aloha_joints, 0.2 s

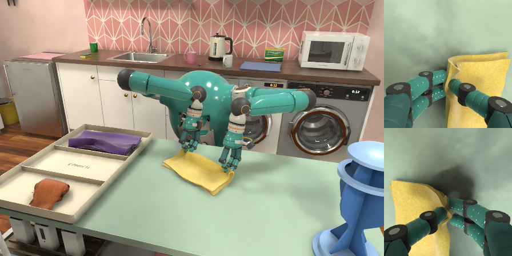R joints 145 34 -86 104 -80 89 127, 436 53 843, 20 -11 -97, -86 45 -23, 1, tips 0 -10 143, 12 8 145, -12 9 146. L joints 125 87 -78 112 -81 79 26, 537 241 844, 20 -11 -97, 86 -46 23, 0, tips 0 9 143, 12 -8 145, -12 -9 146. Torso joints 279. Base. Camera 1433 367 1408, -88 -26 -41, -29 96 1
[2.179, 1.520, -1.362, 1.961, -1.417, 1.383, 0.451, 0.00, 0.000, 0.009, 0.143, 0.012, -0.008, 0.145, -0.012, -0.009, 0.146, 2.531, 0.591, -1.504, 1.814, -1.388, 1.547, 2.224, 0.01, 0.000, -0.010, 0.143, 0.012, 0.008, 0.145, -0.012, 0.009, 0.146, 0.279, 0.000, 0.000, 0.000]

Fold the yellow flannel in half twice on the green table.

[2.148, 1.591, -1.352, 2.045, -1.448, 1.302, 0.467, 0.00, 0.000, -0.011, 0.132, 0.012, 0.009, 0.137, -0.012, 0.008, 0.137, 2.553, 0.557, -1.521, 1.847, -1.420, 1.552, 2.291, 0.00, 0.000, 0.010, 0.133, 0.012, -0.008, 0.137, -0.012, -0.009, 0.137, 0.279, 0.000, 0.000, 0.000]
